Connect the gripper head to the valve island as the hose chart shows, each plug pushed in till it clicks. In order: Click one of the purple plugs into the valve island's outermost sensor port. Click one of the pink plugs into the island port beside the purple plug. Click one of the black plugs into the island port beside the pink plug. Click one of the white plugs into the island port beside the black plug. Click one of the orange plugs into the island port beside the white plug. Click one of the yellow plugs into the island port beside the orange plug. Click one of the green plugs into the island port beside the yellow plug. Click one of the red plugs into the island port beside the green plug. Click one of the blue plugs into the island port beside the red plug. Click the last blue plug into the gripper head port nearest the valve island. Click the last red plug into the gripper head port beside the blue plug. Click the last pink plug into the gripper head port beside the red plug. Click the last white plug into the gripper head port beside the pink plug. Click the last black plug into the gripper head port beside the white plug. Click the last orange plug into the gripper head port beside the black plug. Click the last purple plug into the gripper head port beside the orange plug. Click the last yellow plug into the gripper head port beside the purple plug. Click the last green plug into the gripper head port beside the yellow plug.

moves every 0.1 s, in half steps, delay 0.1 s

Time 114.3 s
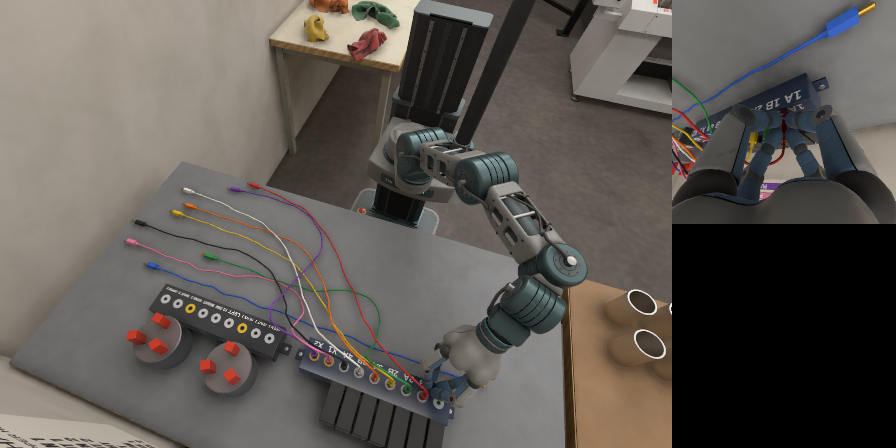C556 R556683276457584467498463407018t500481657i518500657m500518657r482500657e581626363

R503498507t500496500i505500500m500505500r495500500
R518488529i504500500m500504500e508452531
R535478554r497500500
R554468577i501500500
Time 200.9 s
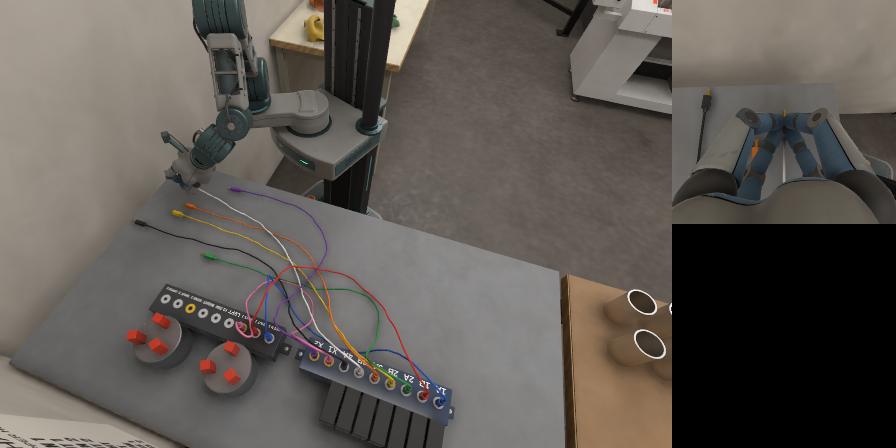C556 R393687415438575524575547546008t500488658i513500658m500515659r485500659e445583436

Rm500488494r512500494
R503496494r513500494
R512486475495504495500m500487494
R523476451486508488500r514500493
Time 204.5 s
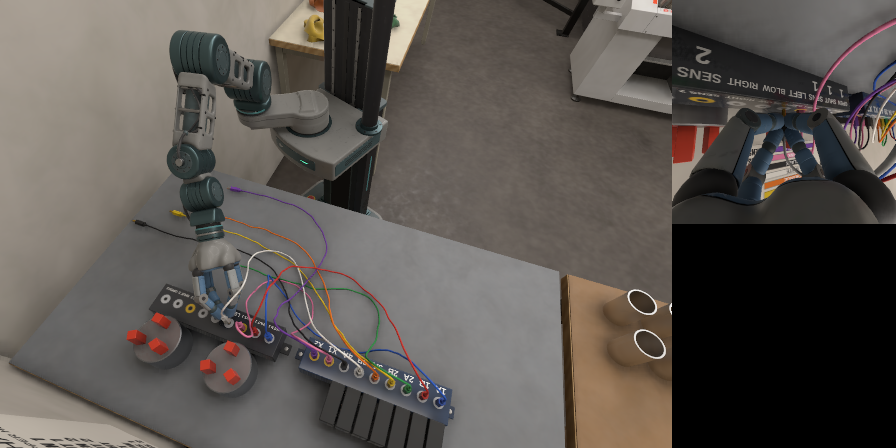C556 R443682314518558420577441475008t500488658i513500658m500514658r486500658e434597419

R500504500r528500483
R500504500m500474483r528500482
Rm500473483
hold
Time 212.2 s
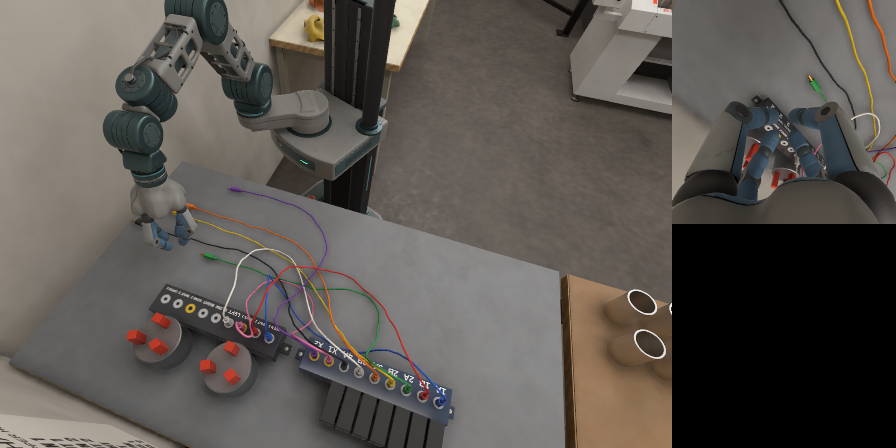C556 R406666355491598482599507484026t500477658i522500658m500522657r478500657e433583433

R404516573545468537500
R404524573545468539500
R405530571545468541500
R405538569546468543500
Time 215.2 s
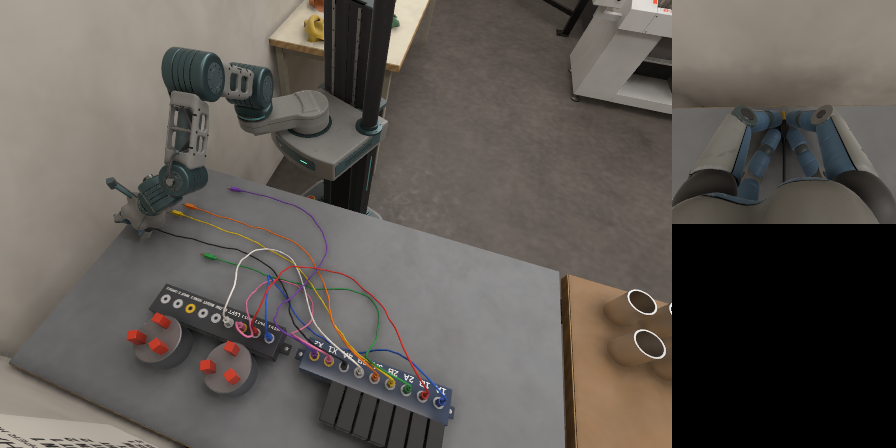C556 R365696384437574524574547548013t500485658i515500658m500518658r481500658e431601410

Rt500506500i494500500m500493499r507500499
Rt500506500i494500500m500492499r508500499
Rt500505499i493500499m500491498r509500498
Rm500490498r510500498
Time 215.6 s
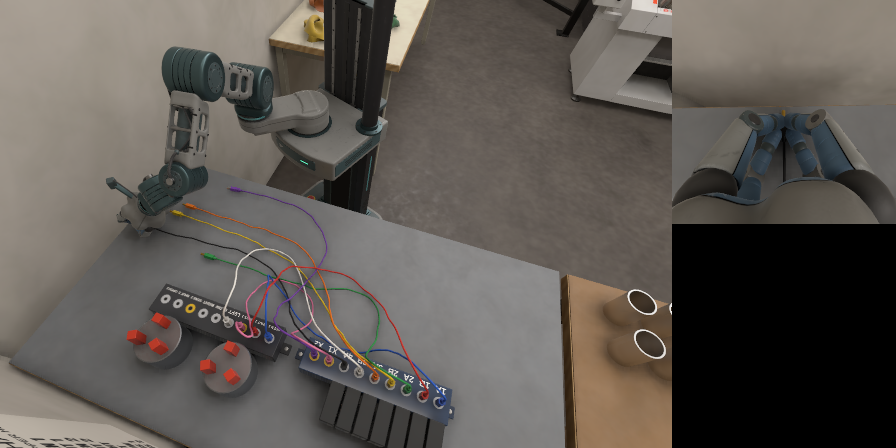C556 R366696384437574524574547548007t500490659i511500660m500516660r483500660e431601410

Ri494500498m500489497r511500497
R498500500t500506497i492500496m500489495r510500495
R498500502t500505497i493500496m500490495
R498500502t500501498i497500497m500493495r508500495
Rt500497498i501500498m500497497r504500497
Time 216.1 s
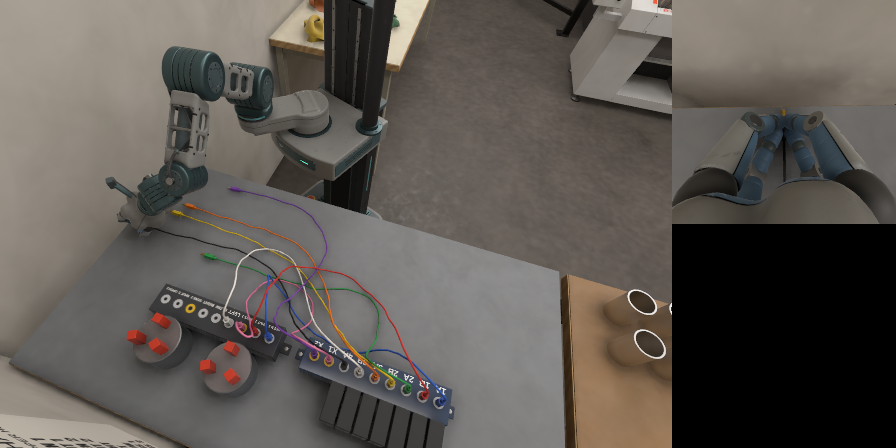C556 R365695384437574524574547547004t500491659i511500659m500514660r485500660e431600410

Rt500497499i502500499m500498498r503500498
Ri502500499m500497498r504500498
Rt500499500i501500499m500496498r505500498
R500496500i500500499m500496497r506500497
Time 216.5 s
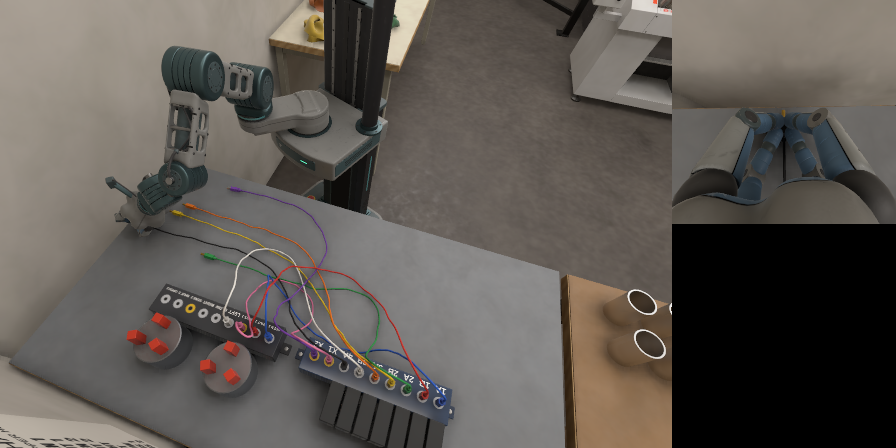C556 R365695384437574524574547547008t500487658i513500658m500515659r484500659e431600410

R500492500m500495497
R500482500i499500500r507500497
R502474498t500501500m500493497r507500497
R502468498i499500500m500493496r508500496
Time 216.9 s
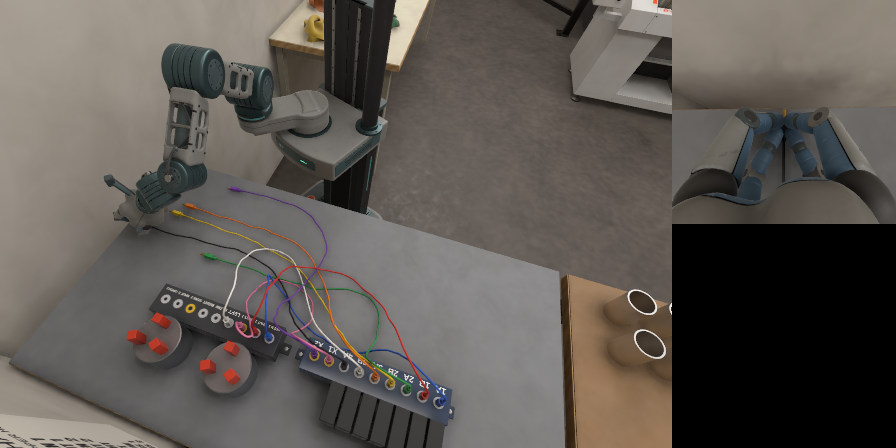C556 R365693384437574524574547548009t500487657i513500658m500515659r485500659e432599411

R504464499m500492496
R502470500m500491496r509500496
hold
R500498500m500490496r510500496
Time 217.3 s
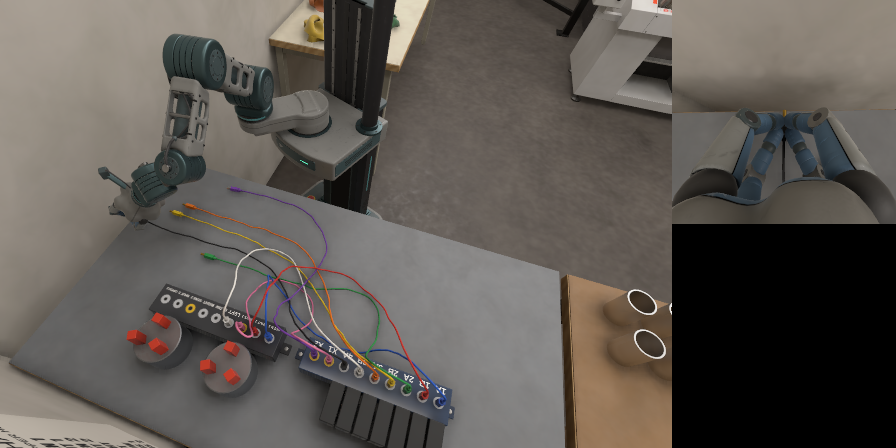C556 R366686384437574524574547547008t500488658i513500658m500515659r485500659e433596413

Rm500490495r510500495
Rm500489495r511500495
R502498498498500500500m500488494r511500494
R516488484493502495500r512500494
R533476468486508488500m500487494
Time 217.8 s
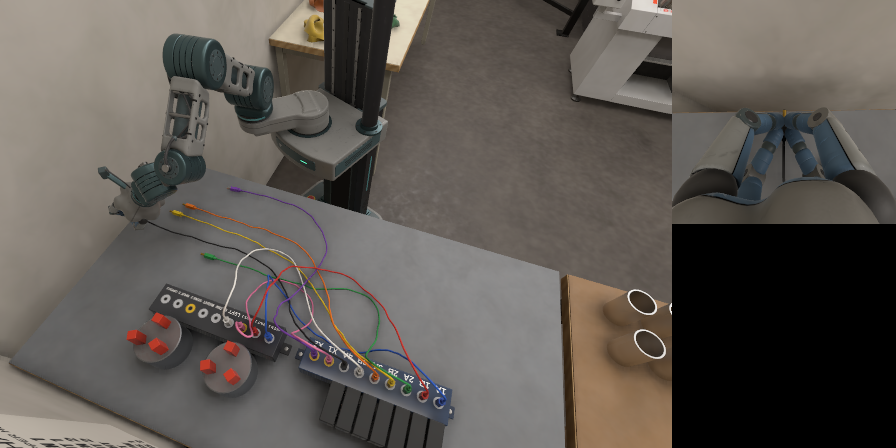C556 R366686384438574523574547547008t500488658i513500658m500515659r485500659e433596413

R552466451475514478500m500487493r513500493
R564464439466520469500m500486493e503474537
R570466435459522464500e494478544
R570472435457524463500m500485493r514500493
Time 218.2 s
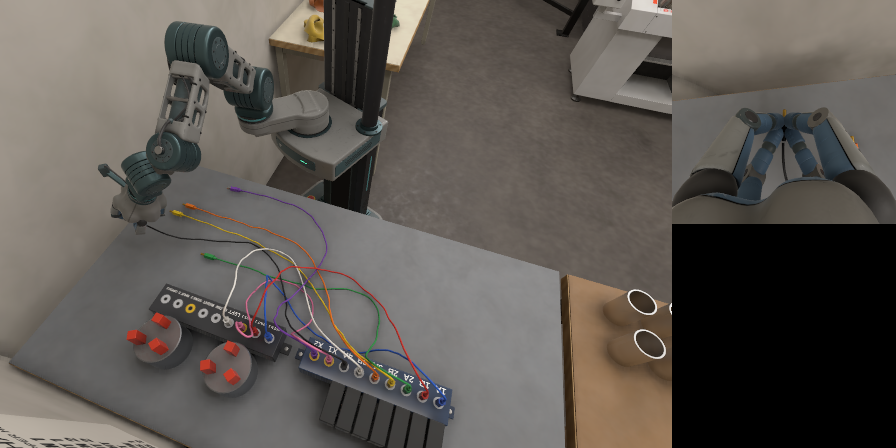C556 R378680372454588513586541529008t500488658i513500658m500515659r485500659e434590420

R570476435457524463500m500485492r514500492
R570478433457522461500m500484492r515500492
R570482435455522461500
R570486437455522461500m500483491r516500492
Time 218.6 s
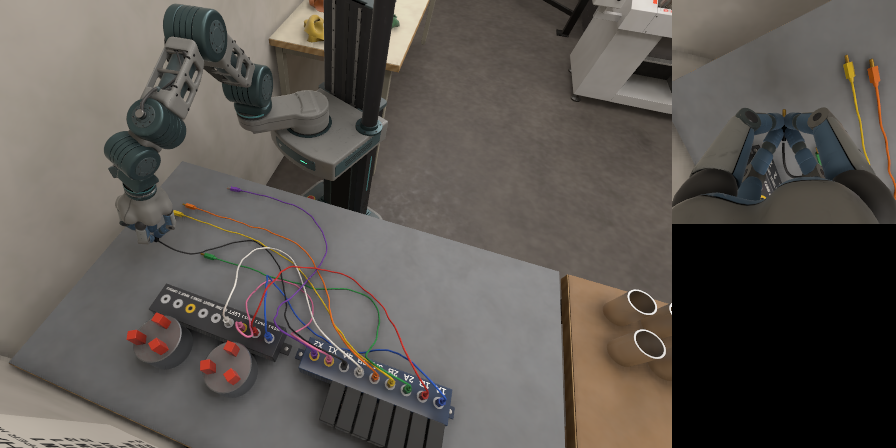C556 R394675358477597490597523503008t500488658i513500658m500515659r486500658e432587428

R572490438455522461500r516500491
R572492438455522459500
R570494437455522459500m500482490r517500491
R570498437455524459500
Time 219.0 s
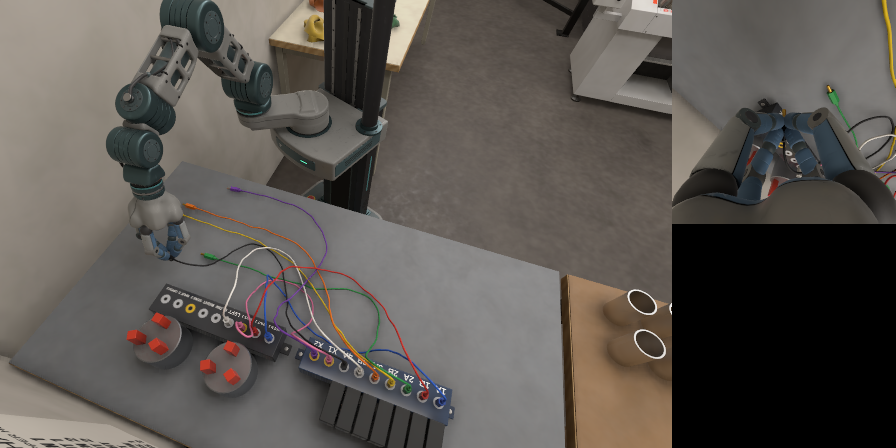C556 R409673344499592462599495484008t500488658i513500658m500515659r486500658e430586433

R572502436455522461500m500481490r518500490
R572508436455522461500m500481489
R568514437455522463500
R565520439459520466500m500480489r519500490e502532474
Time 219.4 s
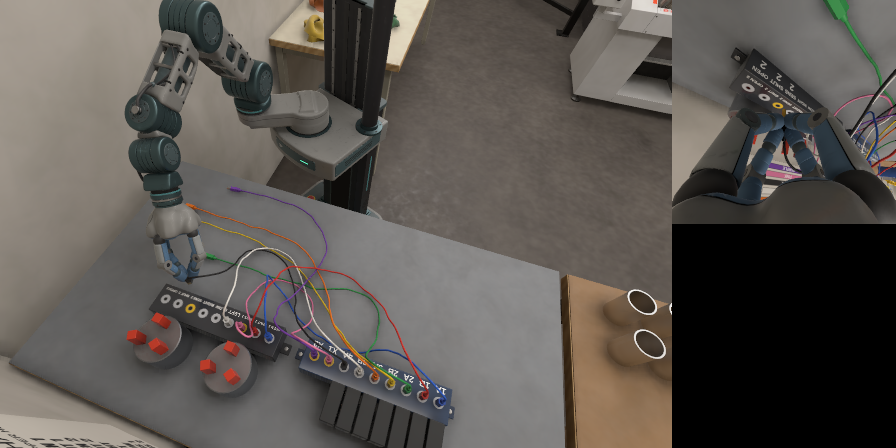C556 R424674329513574434589463475007t500488658i513500658m500514658r486500658e429588431

R554524447470516473500
R540528459480510483500m500480488r520500489
R524528471m500479488
R513526482496502497500
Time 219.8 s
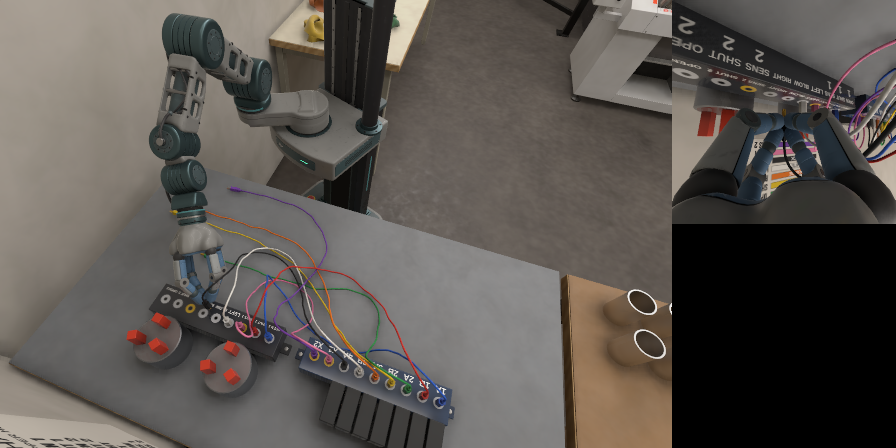C556 R434678319516558420579444475007t500488658i513500658m500514658r486500658e431594424

R505516491m500478487r521500488
hold
hold
Rm500477486r522500487
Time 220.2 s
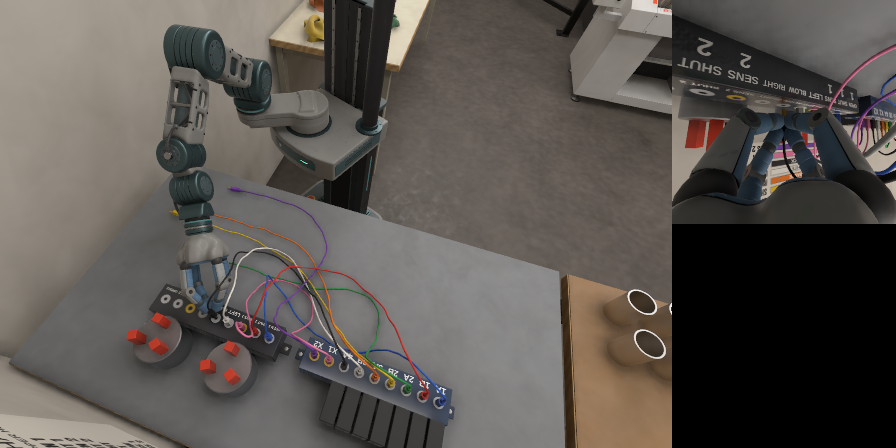C556 R436681317516558420579444475007t500488658i513500658m500514659r486500658e431596422

hold
Rm500476486r523500487
Rm500476485r523500486
Rr524500486
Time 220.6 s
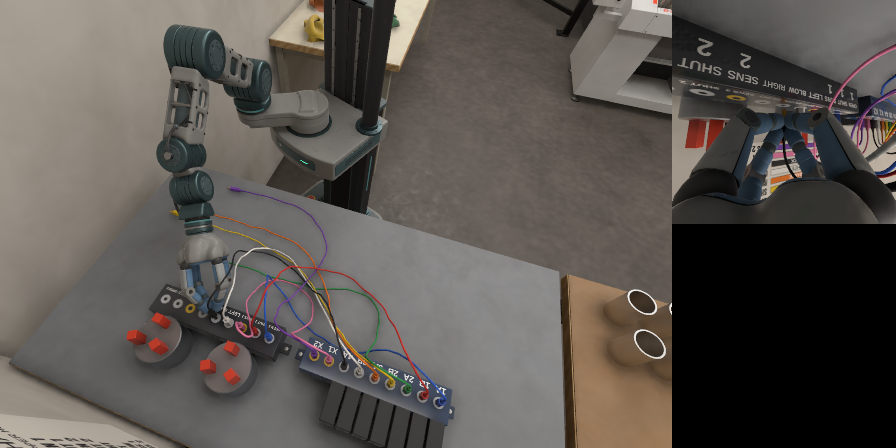C556 R436681317516558420579444475007t500488658i513500658m500514659r486500659e431596422

Rm500475485
Rm500475484r525500485
R498502500500500498500m500474484
R496504499
R496506499500500498500m500474483r526500484
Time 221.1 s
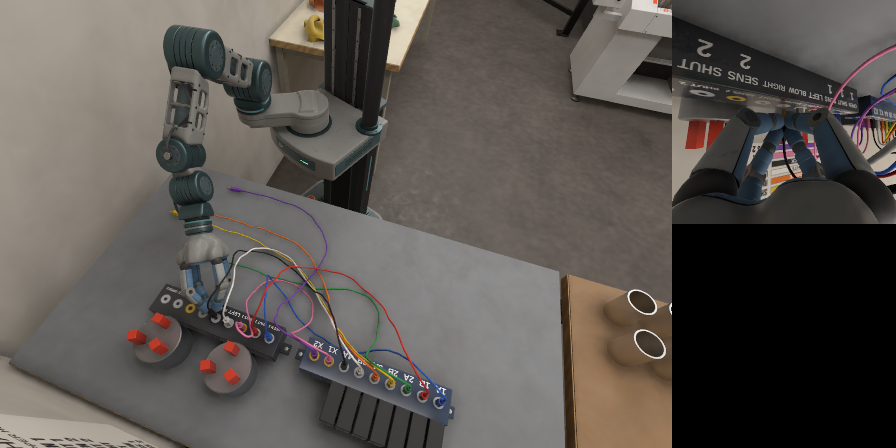C556 R435681317517558420578443475007t500488658i513500658m500514659r486500659e430596422

R500506500m500473483
R500506500
R500504500r527500483
R500504500m500472482
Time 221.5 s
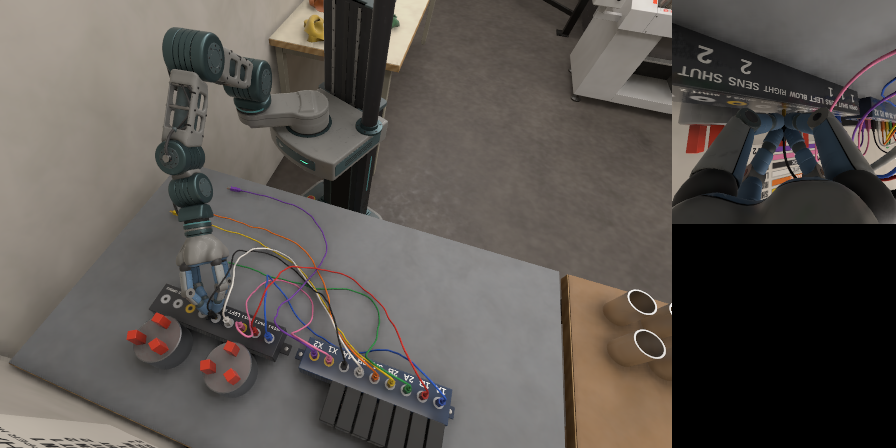C556 R435683317517558420578443475007t500488658i513500658m500514659r486500659e430597421

R500504500r528500483
Rm500471481r528500482
hold
R500502500r529500482
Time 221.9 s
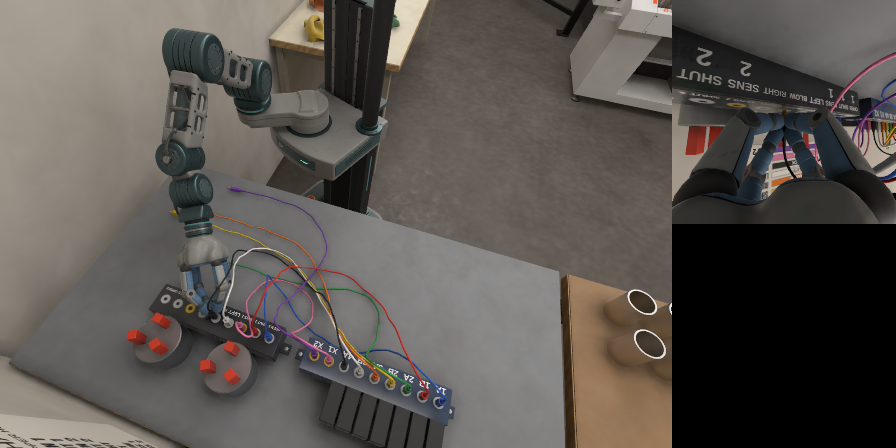C556 R435683317517557420578443476007t500488658i513500658m500514658r486500658e430597421

Rm500470480r529500481
hold
R500506500r530500481
R500510500m500469479r530500480
R500516502
R500522502r531500480
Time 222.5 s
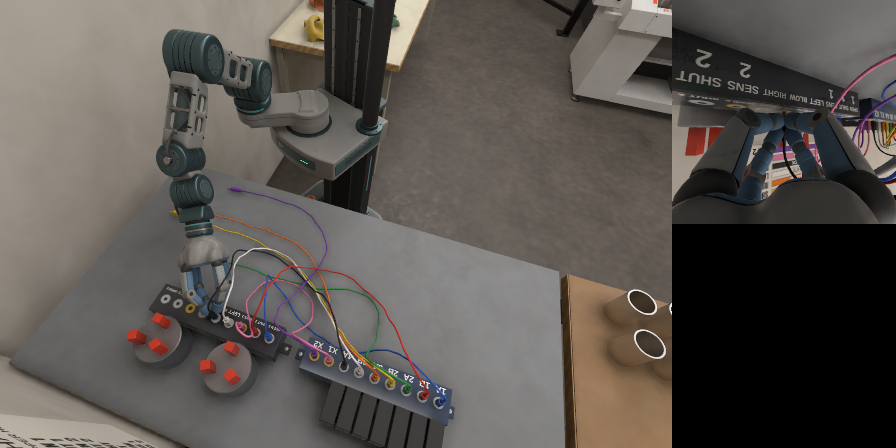C556 R435684317517557419578442476007t500488658i513500658m500514658r486500658e430598420

R500526502504500501500m500468478r531500479
R500524502508500501500
R500524500520500503500r532500479
R500520500535500507500m500468477r532500478
